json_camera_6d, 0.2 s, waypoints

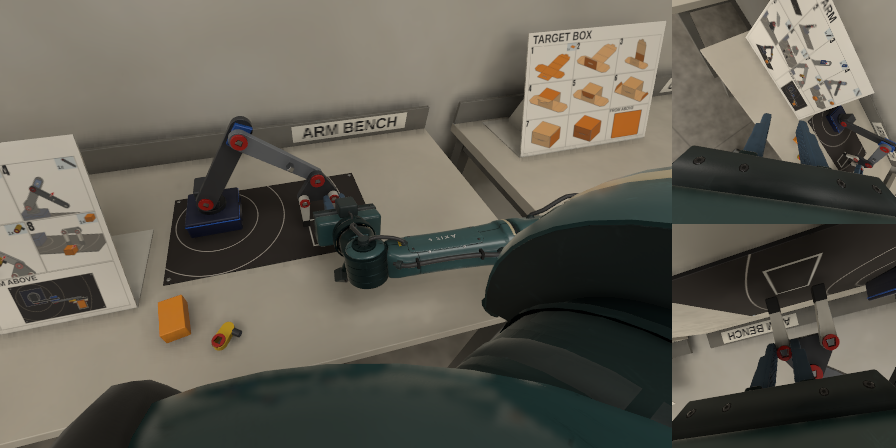R -3 -46 630, -23 -49 84, -97 15 -18, 20. L -440 73 171, -27 19 94, 55 -78 31, 36. Base. Head -32 48. Camera 520, 0 -67 -74
{"right": {"position": [-0.003, -0.046, 0.630], "rotation": [0.040, 0.860, 0.508, -0.973, 0.149, -0.176], "gripper": 0.020}, "left": {"position": [-0.440, 0.073, 0.171], "rotation": [-0.791, -0.602, -0.108, 0.548, -0.776, 0.313], "gripper": 0.036}, "base": [0.000, 0.000, 0.000], "head": [-0.557, 0.837]}

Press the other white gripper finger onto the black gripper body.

{"right": {"position": [-0.005, -0.053, 0.637], "rotation": [0.050, 0.862, 0.504, -0.971, 0.161, -0.178], "gripper": 0.000}, "left": {"position": [-0.440, 0.073, 0.171], "rotation": [-0.787, -0.605, -0.119, 0.546, -0.773, 0.322], "gripper": 0.036}, "base": [0.000, 0.000, 0.000], "head": [-0.555, 0.837]}
